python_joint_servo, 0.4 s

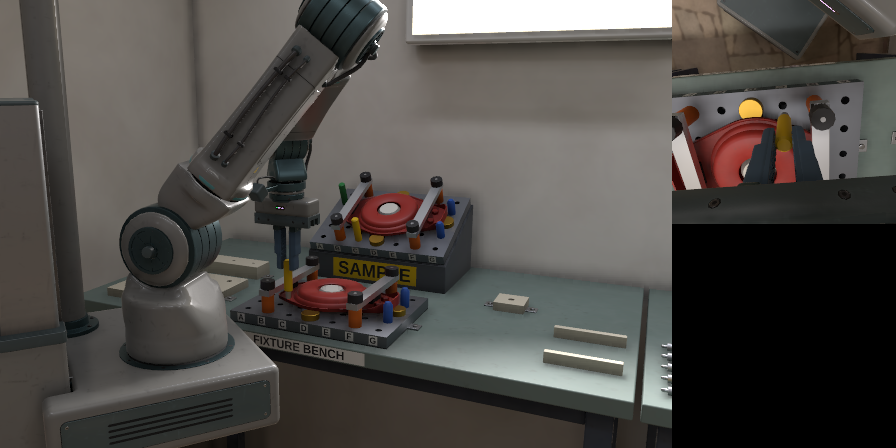R joints 41 39 94 140 -50 55 49, 306 171 123, 0 0 -100, -62 79 0, 15. Torso joints 499. Base. Camera -140 -925 455, 44 87 -22, 90 -45 0
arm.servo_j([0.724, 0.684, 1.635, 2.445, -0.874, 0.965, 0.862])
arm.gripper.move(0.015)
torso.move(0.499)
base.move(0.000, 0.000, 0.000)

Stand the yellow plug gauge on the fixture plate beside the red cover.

arm.servo_j([0.658, 0.681, 1.522, 2.477, -0.949, 0.887, 0.906])
arm.gripper.move(0.000)
